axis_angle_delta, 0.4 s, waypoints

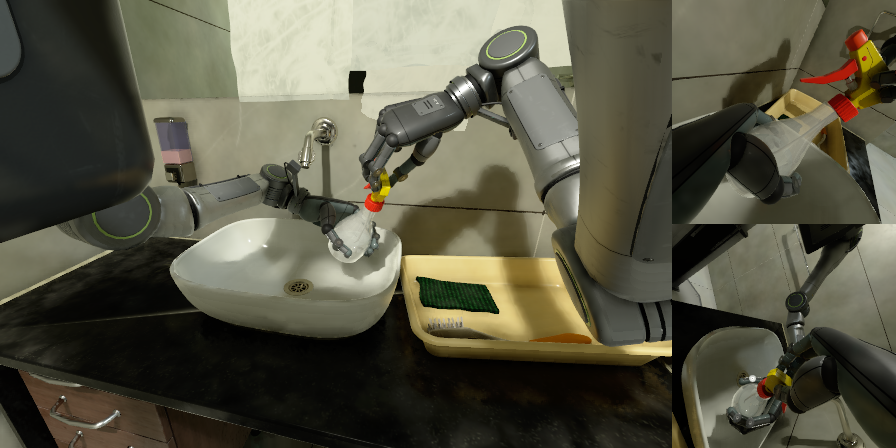R 589 -215 291, 35 40 -84, -57 81 15, 11, tips 17 44 147, 29 75 148, 8 71 149, -12 52 66, -26 50 60. L 628 -164 135, -57 -58 -58, -73 68 4, 49, tips 20 -22 146, 24 -91 148, 5 -87 148, -15 -91 144, -34 -100 129. Camera 56 -260 415, 90 23 -36, 24 -97 -2

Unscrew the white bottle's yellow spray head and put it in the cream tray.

right position: -0.5 -0.5 1.2; gripper: 0.0; thumb: 0.3 2.6 -1.1; index: -0.2 -1.2 -0.4; middle: -0.1 -1.6 -0.8; ring: 0.0 -0.1 0.0; little: 0.1 0.0 0.0
left position: 0.0 0.0 0.1; rotation: 0.63 -0.77 -0.08 0.2; gripper: 3.4; thumb: 0.1 -4.1 -1.1; index: -0.1 2.4 -0.4; middle: 0.0 0.9 -0.2; ring: 0.1 0.5 -0.1; little: 0.1 0.5 0.1
